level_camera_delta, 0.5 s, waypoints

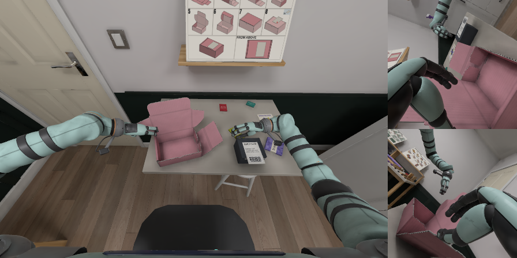R 191 483 336, -71 70 -4, -70 -71 -4, 23, tips 13 21 104, 17 57 105, 3 57 105. L -190 448 313, 16 91 39, -97 21 -9, 67, tips -12 13 96, 17 -65 106, 2 -68 105. Base. Head 0 47. Camera 1395, 0 79 61, 100 0 0

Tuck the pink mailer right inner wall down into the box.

R501500501500500500499t500501500i500500500m500500500 L501500500500500500501t500500500i500500500m500500500 B543409617 E501500
